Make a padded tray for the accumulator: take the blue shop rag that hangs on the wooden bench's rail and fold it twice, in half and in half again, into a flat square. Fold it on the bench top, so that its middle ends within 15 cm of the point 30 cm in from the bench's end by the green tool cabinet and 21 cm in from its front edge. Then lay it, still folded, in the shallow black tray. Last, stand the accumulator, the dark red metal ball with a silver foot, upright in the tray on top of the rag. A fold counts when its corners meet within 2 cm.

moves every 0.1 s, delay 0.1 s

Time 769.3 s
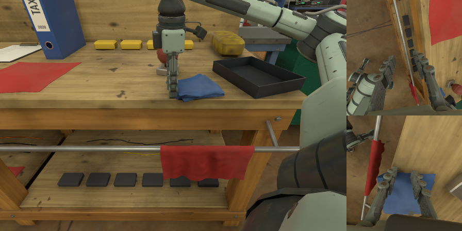C535 R502556364500600504486496599033e581518342 L382514310500594535500465594044e398475207

R499504504
R499504504500500500511
R500504504
R500504504500500500506
R500504505
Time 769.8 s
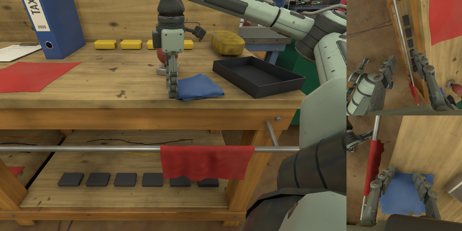C535 R501556366500600503486497599051e581518342 L382514310500594535500465594044e398475207

R500504504e501497499
R500504503500500500500
hold
hold
hold
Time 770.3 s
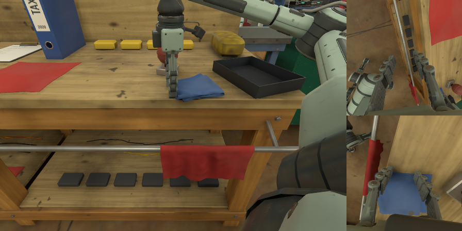C535 R501556367500600503486497599057e580517342 L382514310500594535500465594044e398475207

R500504502500500500506
R500505504
hold
R500504502
R500500501
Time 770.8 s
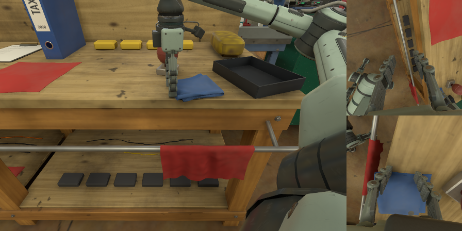C535 R501556368500600502486498599062e580517343 L382514310500594535500465594044e398475207

R500495501501500500490
R500494501501502500490
R500494501500504500490
R500492501501508500500
R500489502501512500500
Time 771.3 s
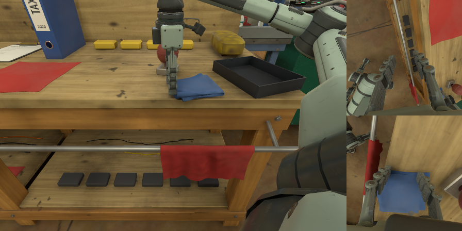C535 R501554368500600503489497599064e579516343 L382514310500594535500465594044e398475207

R500487503501515500471
R500487504502517500500
R499491504502518500500
R499495505501518499500
R499499506501518499500
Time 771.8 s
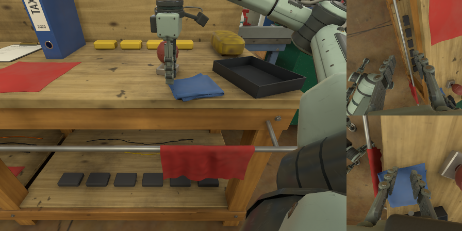C535 R501548370501600506518494598031e578514343 L382514310500594535500465594044e398475207

R499501505501517499500
R499501505501517499500
R499501505501518499500e496495501
R499501505501518500500e497494500
R498501505501518500500
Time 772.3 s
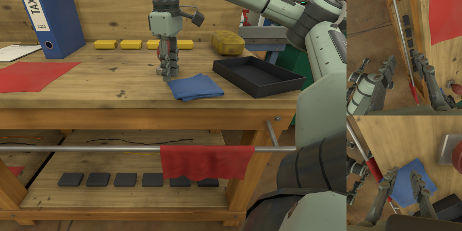C535 R500548373505600506547492588031e575513344 L382514310500594535500465594044e398475207

R498501506501517499500
R499501506501517499500
R499501505501518499500
R499501505501518499500
R499501505501517499500
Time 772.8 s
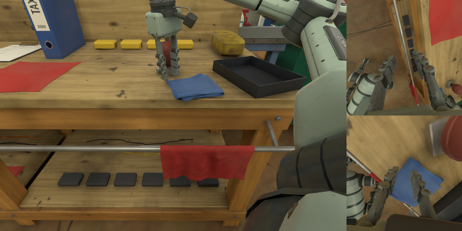C535 R499548376508599506576490564031e571511345 L382514310500594535500465594044e398475207

R499501505501517500500
R498503505501516500500
R499505504501514499500
R500508503501510499500
R500511502501506500500
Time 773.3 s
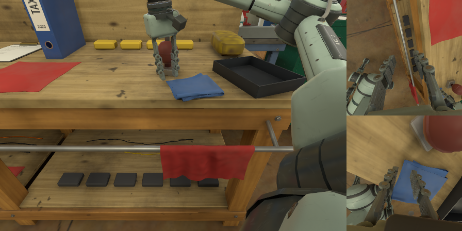C535 R499550379511599504592488538031e569511346 L382514310500594535500465594044e398475207

R500513500
R500513500
R500509500e502499499
R500505500500500500492
R501504501
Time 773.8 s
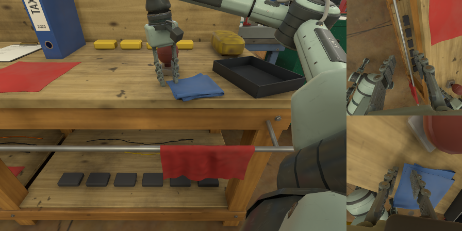C535 R499556379512599504594488532031e569512346 L382514310500594535500465594044e398475207

R504503502499500500484
R505503502
R506503502500500499481
R505501501
R504501502500499500495
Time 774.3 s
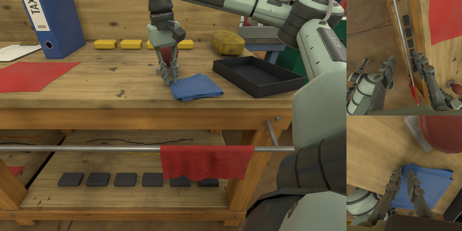C535 R500556380512599504594488532008e571512346 L382514310500594535500465594044e398475207

R503501502
R503500501500500500500
hold
hold
hold
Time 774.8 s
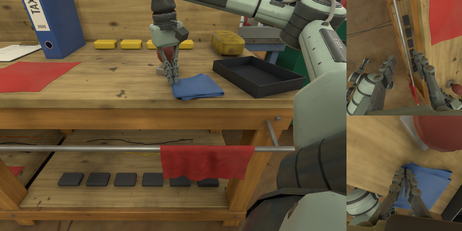C535 R502556380512599504594488533002e572513345 L382514310500594535500465594044e398475207

R500499500
R500498500
R500496501
R502491501500501499500
R504487501501501498500
R506484502502501496500
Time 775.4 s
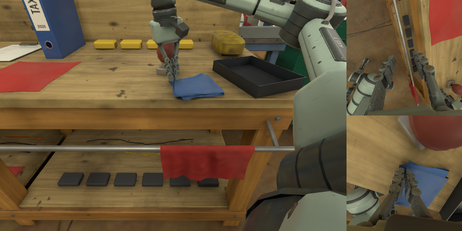C535 R503553380513599504594487532002e571512345 L382514310500594535500465594044e398475207

R508483503502502494500
R508484503502503493500e493488500
R508486502502503493500e494487499
R507490502501502495500e496491499
R504495501e499493498
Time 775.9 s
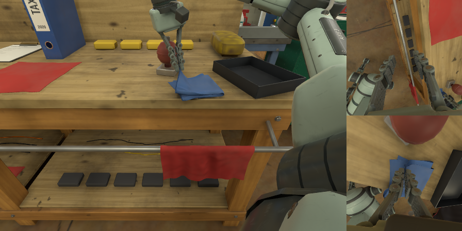C535 R506545382523597507593476528002e569507345 L382514310500594535500465594044e398475207

R502498501500500499500
R501499500501500499500
R500500500
hold
hold
